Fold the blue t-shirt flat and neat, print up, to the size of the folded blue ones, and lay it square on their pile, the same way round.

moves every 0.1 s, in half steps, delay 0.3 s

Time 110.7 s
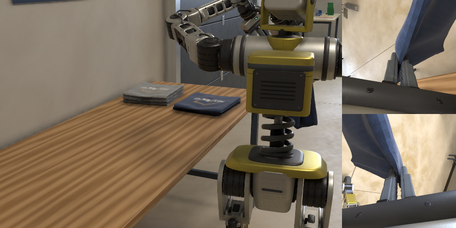C517 R621559651560577523573436523008e649498606 L604559705562576516427564477007e508540663

R497498499 B510500500
B520500500
B529500500
B538500500
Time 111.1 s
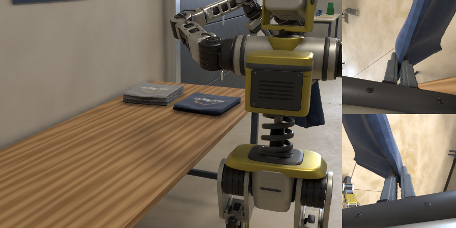C517 R623558650561576521574436521008e651498604 L608558705563576514427565479007e512540667

L501500502 B545500500
B552500500
B558500500
B563500500
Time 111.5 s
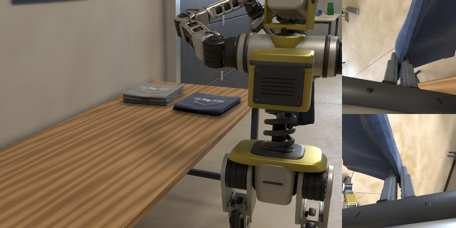C517 R628558663561576522574436521008e655498615 L613558717563576514427565479007e516540677

R501502502 B566500500
B568500501
B569500501
B569500500
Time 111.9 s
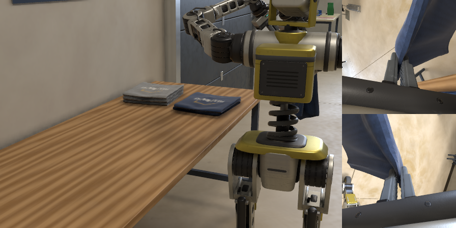C517 R637558687561576521574436521008e663498638 L622558742563576514427565479007e524540701

B568500500
B565500500
B561500500
B556500500
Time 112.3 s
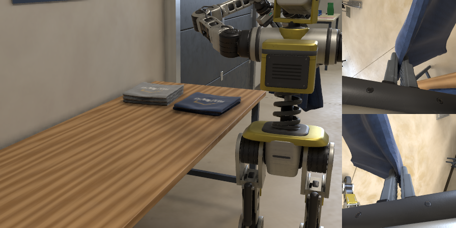C517 R647559716561577521574436521008e674498667 L632559770563576514427565479007e535540729

B550500500
B542500500
R499498498 B534500500
B526500500
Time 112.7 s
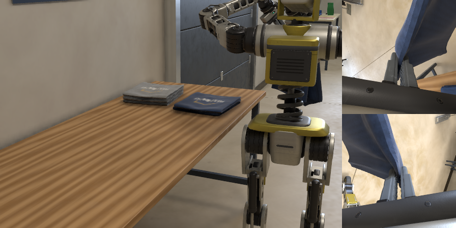C517 R656559740561577521574436521008e683498692 L641559795563576514427564479007e544540754

B517500500
B508500501
B503500504
B505500513
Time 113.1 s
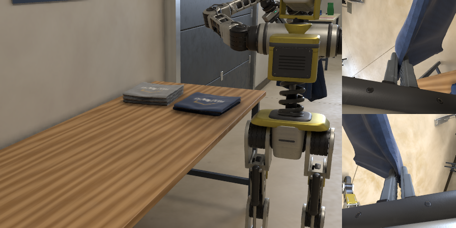C517 R661559753561577521574436521008e688498707 L646559808563576514427564479007e549540769

B511500523
L498502505 B517500534
B522501544
R498500501 B526501553
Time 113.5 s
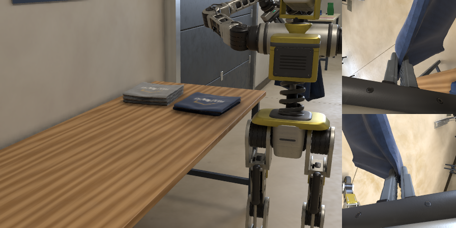C517 R660558755560576523573436522008e689498710 L644558809563576515427565478007e549540770

L497500499500500500500 B529502560
B532502567
R498500501 L498500501 B534502572
B536502576
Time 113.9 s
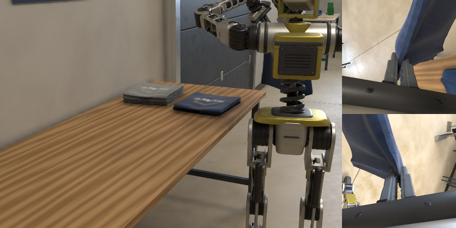C517 R652558768557576530570436531008e686498727 L628558820560576523430565469007e539540769

R498500501500498500500 B537503579
B538503580
L497500499 B538503579
B537503577
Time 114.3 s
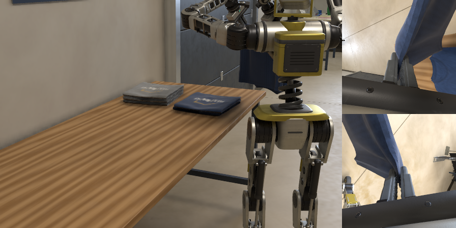C517 R634558787549577541562436546008e675498754 L600559832554576536439564454007e523540763

B535503574
B532502569
R501498497 B529501563
B526501556
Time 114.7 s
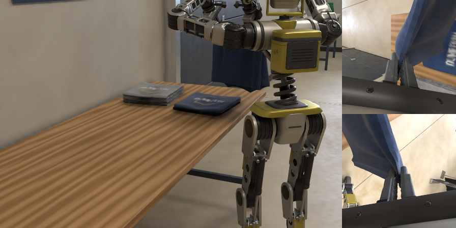C517 R609559803538577552548436559008e657498781 L565559839544576547451564441007e508540753

L503498501 B523501548
B518501538
R502500499 L502500499 B513501528
L504498498 B508500517
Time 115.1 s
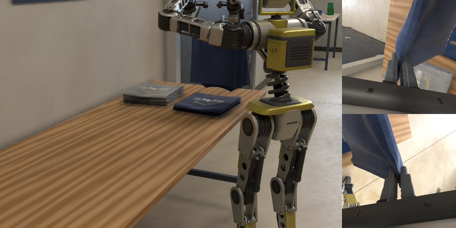C517 R585558811526577559535436568008e639498798 L534559837533576555465565432007e497540742

L504498500 B503500507
R503500501
hold
hold
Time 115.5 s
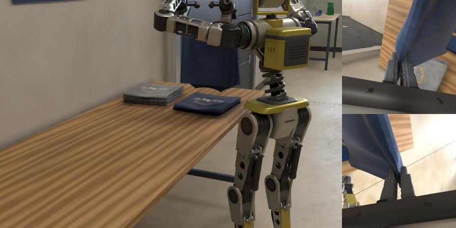C517 R576558813521576561530436571008e629498805 L524559835529576558470565430007e493540737

hold
hold
hold
hold
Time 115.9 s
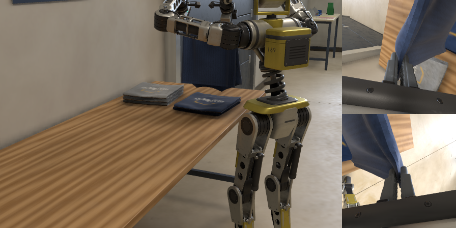C517 R576559813521577561530436571008e629498805 L524559835529576558470564430007e493540737

L500500500
hold
hold
hold
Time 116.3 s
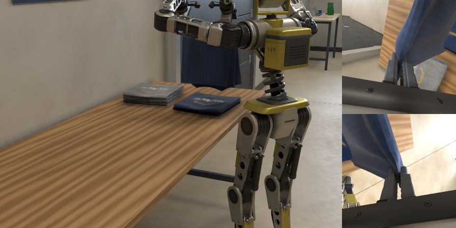C517 R576559813521577561530436571008e629498805 L524559835529576558470564430007e493540737

hold
hold
hold
hold
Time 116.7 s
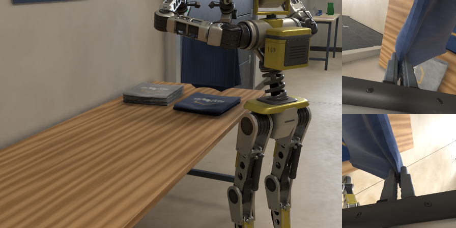C517 R576559813521577561530436571008e629498805 L524559835529576558470564430007e493540737

hold
hold
hold
hold
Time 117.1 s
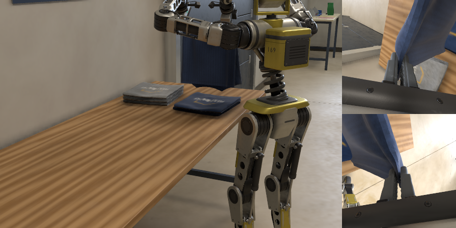C517 R576559813521577561530436571008e629498805 L524559835529576558470564430007e493540737

hold
hold
hold
hold
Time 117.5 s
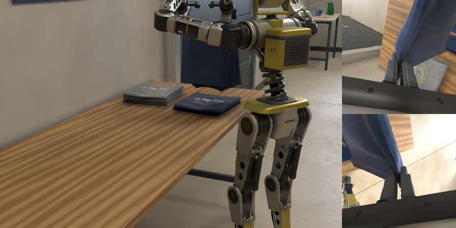C517 R576559813521577561530436571008e629498805 L524559835529576558470564430007e493540737

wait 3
R502500505502502499500 L502500505
R505500511504502498500 L505500511501500497500
R509500516504502498500 L507500516503500497500
R511500519504500498500 L509500520505500498500
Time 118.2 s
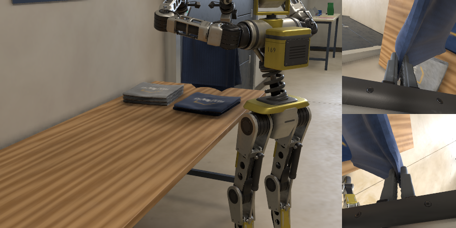C517 R576559813521577561530436571008e629498805 L524559835529576558470564430007e493540737

R511500526505500498500 L513500525507500497500
R513500529507500497500 L515500528507500497500
R515500533509500496500 L515500533507500497500
R518500536509500496500 L516500536509500496500
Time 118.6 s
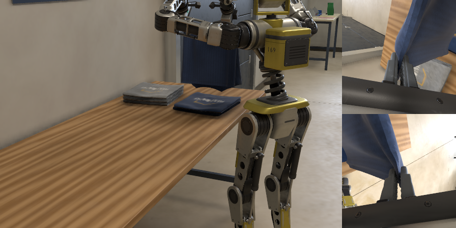C517 R578559816523575562530434569008e630498806 L526559839530575559471566431007e494540739

R520500539509500496500 L517502538511498495500
R519502542509500496500 L521502541511498495500
R520504544511500495500 L522502545511500495500
R523504547511500495500 L521502547511500495500
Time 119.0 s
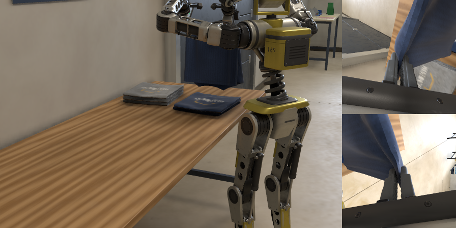C517 R580559822525571566528429565008e633498808 L529559844532571563472570435007e496542744

R524504548511500495500 L522504549511498495500
R525504550513500494500 L524504548513498494500
R523504551513500494500 L525504550513500494500
R523504551511500495500 L523504551513500494500
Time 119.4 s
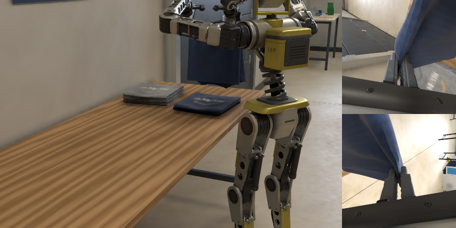C517 R586560833527564572526423559008e636498811 L534559855534564569475577441007e499544750

R525506550511500495500 L523506551514500496500
R525506550513500494500e511502506 L525506550514498496500
R524508548513500494500 L525508550511498495500
R524510548511500495500 L522510549511500495500
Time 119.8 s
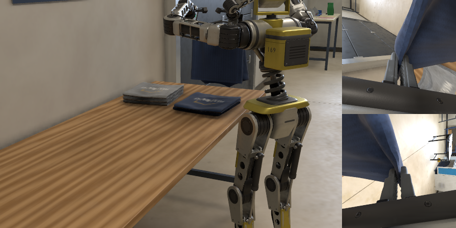C517 R591560844530557577523418552008e639500814 L539561866536557574478582448007e504547757

R523514547509500496500 L521516547511500495500
R521516546509500496500 L521516546511500495500
R519518542511498495500 L521518541511500495500
R518518540509500496500 L520518539511498495500
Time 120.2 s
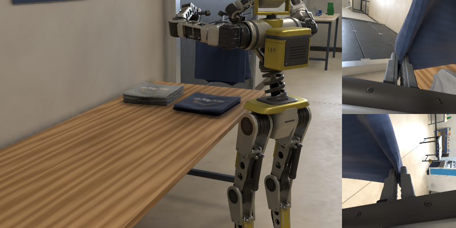C517 R596562855532549581519413545008e642501816 L544563877538549578481587455007e510551765

R518518536507500497500 L516518536509498496500
R517518534508500499500e506518519 L516516535507500497500
R516518530508500499500e510526526 L516518530507500497500
R512514527507500497500e508522523 L514516527507500497500
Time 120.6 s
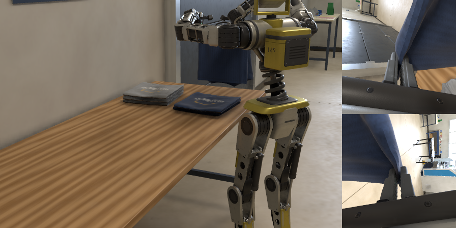C517 R600566864533542584516409539008e643504819 L549567886539542582484591461007e517555771

R511512524505500498500 L511514524505500498500
R508510518505500498500 L507508521505500498500
R507508515 L507508515
R505506511e507512510 L505508511504498498500
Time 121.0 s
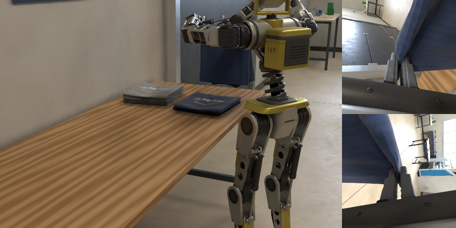C517 R604570871534537587515407534008e644508824 L552570893540537584486593466007e525559776

R504504505502500499500e509512509
L501500502
hold
hold
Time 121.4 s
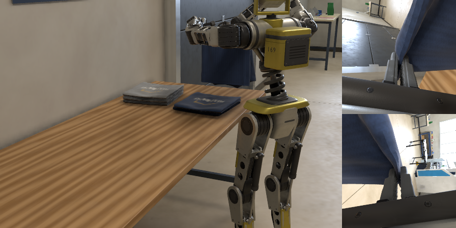C517 R605572875534535587514406532008e645510825 L553572897540535585487594468007e531560778

hold
hold
hold
hold
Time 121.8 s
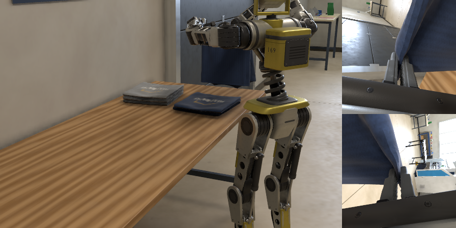C517 R605572875534534588513406531008e645511826 L554572897540534585487594468007e531561779

hold
hold
hold
hold
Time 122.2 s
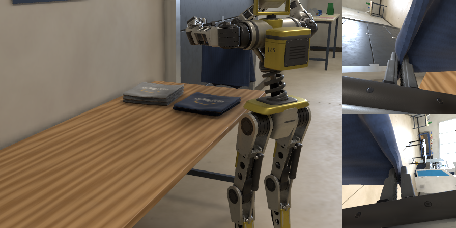C517 R605572875534534588514406531008e645511826 L554572897540534585487594468007e531561779

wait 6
R499508498 L501508497501502502500
R498518496498500501500 L500516496
R498524495 L498522495498500501500
R497524493496500502500 L497522493498500501500
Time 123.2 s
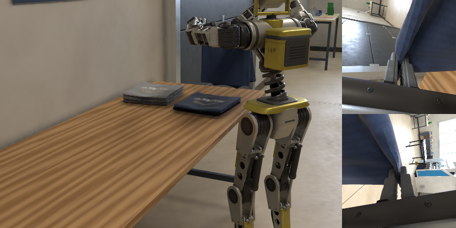C517 R605572875534534588513406531008e645511826 L554572897540534585487594468007e531561779

R498522490496500502500 L496522491496500502500
R495520489496500502500 L495522489496500502500
R493522485495500502500 L494522487496500502500
R493522484493500503500 L491522484495500502500
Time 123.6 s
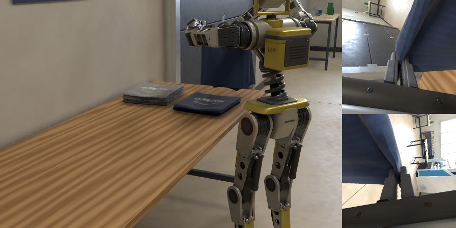C517 R605577874534536587514407533008e644513827 L553577896540536584485593467007e529563778

R491522480493500503500 L489520481493500503500
R488520479491500504500 L488520479491500504500
R488518477491500504500 L489518476491500504500
R489514474491500504500 L489514474491500504500
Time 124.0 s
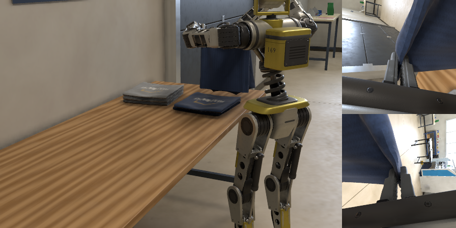C517 R604582871533540585516408537008e642515828 L552582893540540583484592464007e526564776

R488510473491500504500 L485510472491500504500
R484508470489500505500 L484506470491500504500
R483506468488500503500 L483506468488502503500
R484506465490500502500 L485504467488502503500
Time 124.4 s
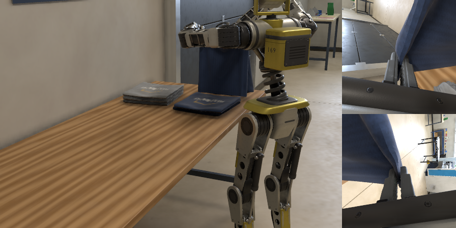C517 R601586866532547583519412543008e641517829 L549586888538547580481588457007e521564773

R484506465491500504500 L483504466491500504500
R484506465491500504500 L483504466491500504500
R483506468491500504500 L485508467491500504500e476482480
R484510470491500504500 L486510469493500503500
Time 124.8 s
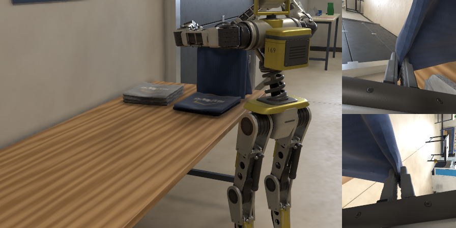C517 R598587859530554579521416550008e639517828 L546587881537554576478584451007e515562769

R484512470493500503500 L484510470493500503500
R486514469493500503500 L484514470493500503500
R484514470493500503500 L484516470493500503500
R485516472493500503500 L484516470493500503500
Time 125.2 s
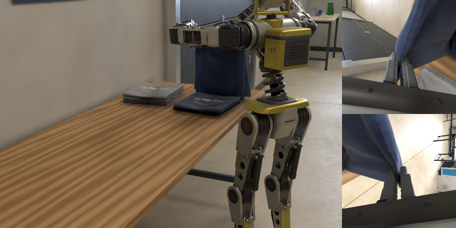C517 R594589852528560575524420555008e637517828 L543589874535559572476580446007e509559764

R485518472493500503500e483504497 L485516472492500501500
R487518471493500503500e482504495 L487518471492500501500
R488520473495500502500 L488522473493500503500
R486520473495500502500 L486522473493500503500
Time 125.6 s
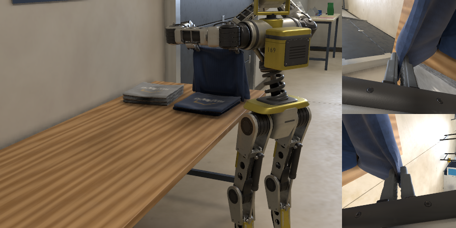C517 R591592846527564572525423559008e634519828 L539592868534564570474577442007e505558759

R487522475495500502500 L487522475495500502500
R487522475495500502500 L487522475495500502500
R489522476495500502500 L488522477495500502500
R490522478495500502500 L488522477495500502500
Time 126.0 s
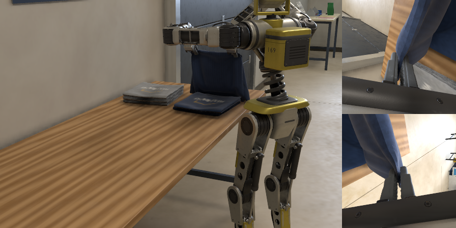C517 R588596839526568568527427563007e630521827 L536596862532568566473573438007e502559755

R488524479 L488524479495500502500
R488524479496500502500 L491524480495502502500
R491522480496500502500 L489522481
R492522482496500502500 L492520482496500502500
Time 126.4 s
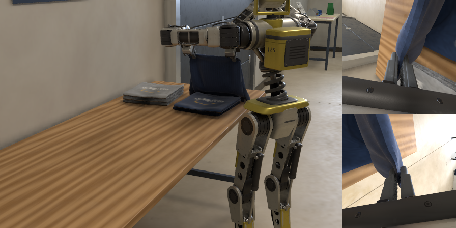C517 R586601834524571566528430566007e626524827 L533601857531571563471570435007e499560752

R491522484496500502500 L493522484
R492520486 L492522486496500502500
R493518485498500501500 L492520486
R494516487 L494516487
